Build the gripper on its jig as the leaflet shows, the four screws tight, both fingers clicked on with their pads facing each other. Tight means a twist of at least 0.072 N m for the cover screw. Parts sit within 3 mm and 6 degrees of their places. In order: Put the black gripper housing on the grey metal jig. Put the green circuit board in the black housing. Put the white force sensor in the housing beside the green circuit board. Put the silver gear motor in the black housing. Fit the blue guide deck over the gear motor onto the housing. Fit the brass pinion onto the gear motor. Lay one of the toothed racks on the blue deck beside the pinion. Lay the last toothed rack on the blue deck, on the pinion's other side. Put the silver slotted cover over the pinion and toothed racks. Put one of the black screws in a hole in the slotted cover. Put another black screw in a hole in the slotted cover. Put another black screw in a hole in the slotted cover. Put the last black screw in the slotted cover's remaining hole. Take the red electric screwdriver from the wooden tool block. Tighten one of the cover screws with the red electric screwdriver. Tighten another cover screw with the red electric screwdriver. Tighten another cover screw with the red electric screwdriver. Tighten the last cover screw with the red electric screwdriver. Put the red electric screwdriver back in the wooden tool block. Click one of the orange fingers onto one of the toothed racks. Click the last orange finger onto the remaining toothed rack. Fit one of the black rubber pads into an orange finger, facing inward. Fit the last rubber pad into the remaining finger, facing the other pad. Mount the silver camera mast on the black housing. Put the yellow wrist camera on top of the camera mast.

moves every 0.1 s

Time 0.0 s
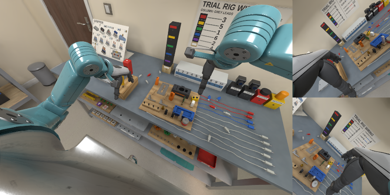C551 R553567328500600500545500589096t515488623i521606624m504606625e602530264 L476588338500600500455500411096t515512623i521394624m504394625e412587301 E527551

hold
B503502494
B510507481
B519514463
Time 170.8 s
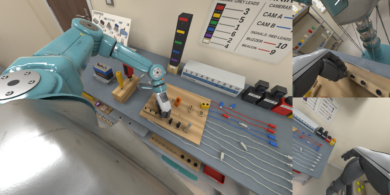C552 R638538210500600500570500571096t515488623i521606624m504606625e599531138 L520625323500600500449500586002t515462624i524445625m507445625e449542349 E545552

L500492500
L500491500
L500490500
L500489500e499491501
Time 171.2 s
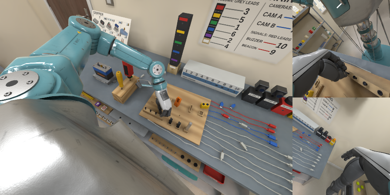C552 R638538210500600500570500571096t515488623i521606624m504606625e599531138 L520621323500600500449500586002t515462624i524445625m507445625e448541349 E545552

L500485500
L500479501
L498472502500499500500
L497464503500496501500
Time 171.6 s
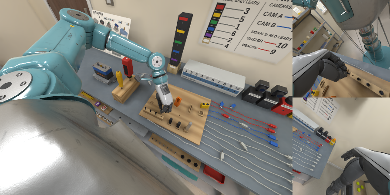C552 R637538210500600500570500571096t515488623i521606624m504606625e599531138 L519611323500600500448500585002t515461624i524445625m507445625e445536349 E545552

L495457505500493502500
L491452508501491502500e478480494
L486452512501490502500
L482453516500490502500
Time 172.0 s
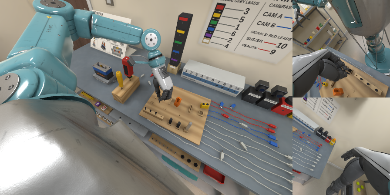C552 R638538210500600500570500571096t515488623i521606624m504606625e599531138 L516593326498600501438498579002t515461624i524445625m507445625e436528346 E545552

L478457521500490503500
L474461525500491503500
L471467528500491503500
L467472530500490503500
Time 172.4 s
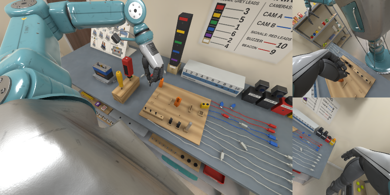C552 R638538210500600500570500571096t515488623i521606624m504606625e599531138 L505577336494600501428495569002t515461624i524445625m507445625e423528341 E545552

L465477533500490503500
L464481535500490503500
L463485536500490503500
L462489536501490503500
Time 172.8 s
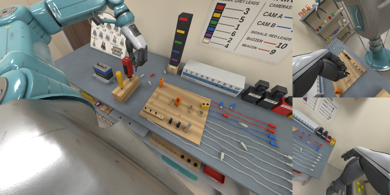C552 R638538210500600500570500571096t515488623i521606624m504606625e599531138 L490568350491600499418493557002t515461624i524445625m507445625e414530336 E545552

L461492537501491503500
L461495537500491503500
L460498538500490503500
L461499538500490503500
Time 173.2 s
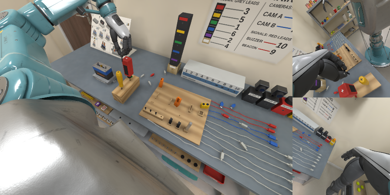C552 R638538210500600500570500571096t515488623i521606624m504606625e599531138 L471565367488599497411490544002t515461624i524445625m507445625e410532333 E545552

L460501538500490503500
L461504537500491503500
L461508537500491503500
L462512537500490503500
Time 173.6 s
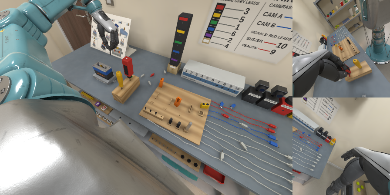C552 R638538210500600500570500571096t515488623i521606624m504606625e599531138 L454567382486599494406488531002t515461624i524445625m507445625e411532333 E545552

L463519535500490504500
Re500501500 L466527533501490504500e513494509
L470534529501491503500
L476539524501491503500
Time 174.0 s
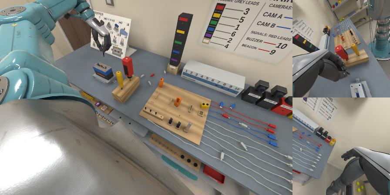C552 R638538210500600500570500571096t515488623i521606624m504606625e599531138 L440579395484598491403485517002t515461624i524445625m507445625e417530337 E545552

L482542518500491503500
L488540513500492503500
L493535507500494502500
L496529504500495501500
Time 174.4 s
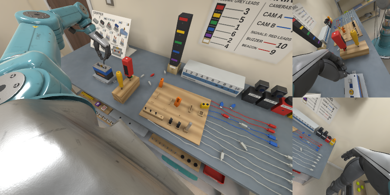C552 R638538210500600500570500571096t515488623i521606624m504606625e599531138 L436595399482598488402482507002t515461624i524445625m507445625e423534341 E545552

L498522502500496501500
L499515502
L500509501
L500505500501500500500
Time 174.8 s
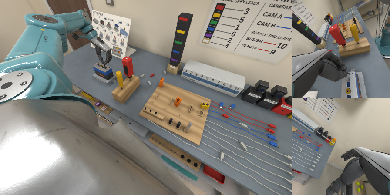C552 R638538210500600500570500571096t515488623i521606624m504606625e599531138 L435600400481597487402481504002t515461624i524445625m507445625e425536342 E545552

L500502500
hold
hold
hold
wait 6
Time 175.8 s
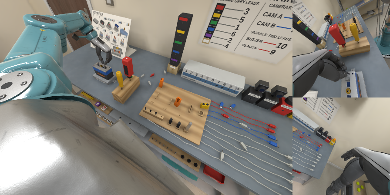C552 R638538210500600500570500571096t515488623i521606624m504606625e599531138 L435601400481597488402482504002t515461624i524445625m507445625e424537342 E545552

L498503497
L497505494
L497505493
L498504495
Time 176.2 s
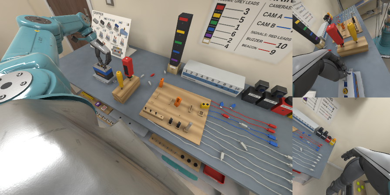C552 R638538210500600500570500571096t515488623i521606624m504606625e599531138 L434602397481597488402481504002t515461624i524445625m507445625e421537340 E545552

L500503498
L500503499
L501502500
L501502500
